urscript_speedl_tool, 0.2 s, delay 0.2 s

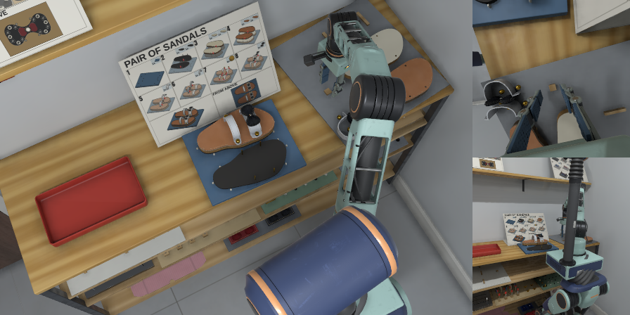R 214 1367 822, 0 100 -1, -54 1 84, 45. Base. Camera 1428, -5 92 40, 100 5 0

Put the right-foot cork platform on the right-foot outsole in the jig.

speedl(in_tool([-0.001, 0.005, 0.020, 0.00, 0.00, 0.00]), a=5)
rq_move(193)
set_base([0.000, 0.000, 0.00])
